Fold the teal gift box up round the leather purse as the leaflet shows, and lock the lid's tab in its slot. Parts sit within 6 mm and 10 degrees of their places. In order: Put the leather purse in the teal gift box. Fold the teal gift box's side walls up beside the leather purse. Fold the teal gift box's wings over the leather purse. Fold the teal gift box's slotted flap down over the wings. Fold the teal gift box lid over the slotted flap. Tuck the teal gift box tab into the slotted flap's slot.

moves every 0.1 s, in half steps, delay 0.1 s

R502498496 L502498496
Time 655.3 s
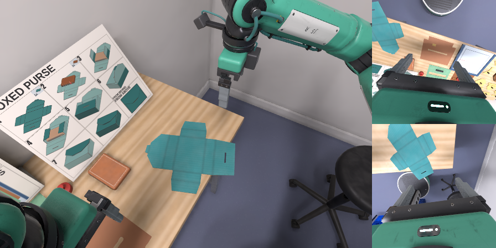C555 R519601344500600500543500590110e603586354 L460585251500600500457500410110e433563168

B502496499
B506486496
B512474491
B517462487
B521453485
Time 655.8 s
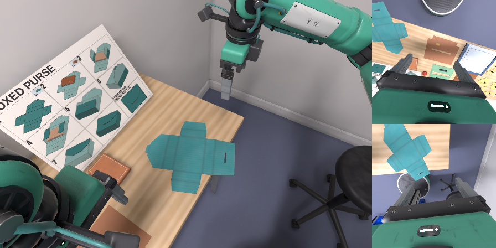C555 R522601352500600500544500590110e605586360 L461585260500600500456500410110e432562176

B523448484
B523446482
B522449483
B519455485
B515465488
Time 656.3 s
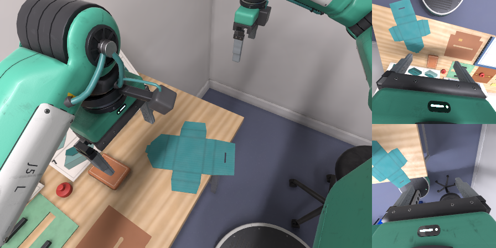C555 R534602387500600500550500587110e617586388 L467585299500600499450499413110e433562215

B510477492
B505489497
hold
hold
hold
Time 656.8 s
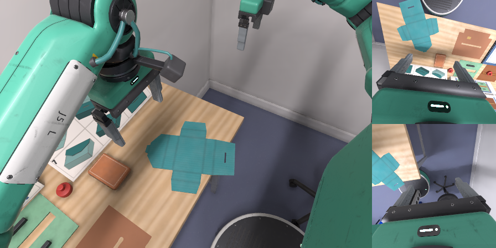C555 R538601396500600500551500586110e622586399 L469585309500600500449500414110e434563229

hold
hold
hold
hold
L488516496e497498492
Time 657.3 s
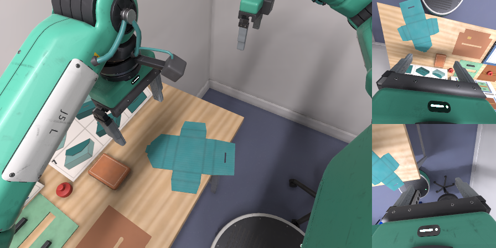C555 R538602396500600500551500586110e622586398 L470585310500600500448500414110e434562230

R501498498 L478534500e495490479
L469544500e495478470
L465550498e495480470
L459554497500498500500e493504479
L456562498e491526487
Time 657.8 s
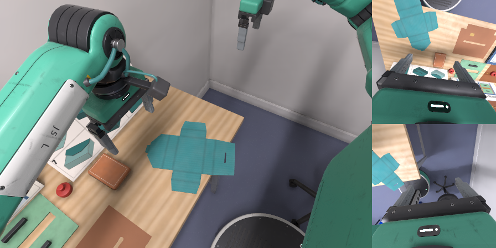C555 R538602396500600500551500586110e622586398 L462596310500600499449499414110e433559224

L453568501e490538488
L452568503e490542488
L451568500502498501500
L450570497
L452570498
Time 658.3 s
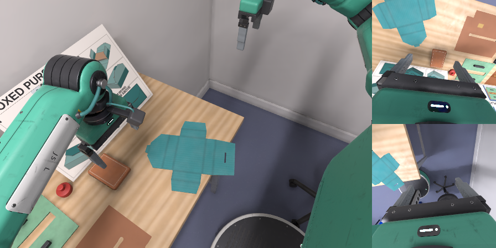C555 R538602396500600500551500586110e622586398 L448615311500600500450500413110e430568220

L451570500
L453566501502498501500
L454564502
L458560499
L462554499
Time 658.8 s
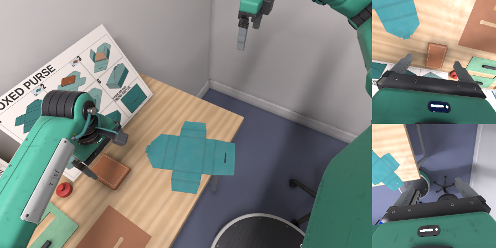C555 R538602396500600500551500586110e622586398 L435634312500600500451500413110e429578218

L468546497
L474538498500498500500
L486520497
hold
hold
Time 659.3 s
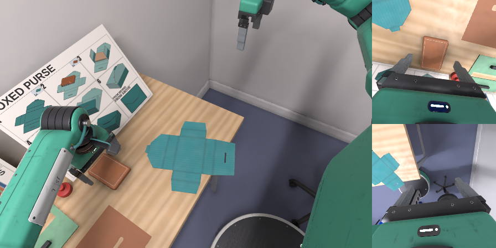C555 R538602396500600500551500586110e622586398 L428644312500600500451500413110e429584218

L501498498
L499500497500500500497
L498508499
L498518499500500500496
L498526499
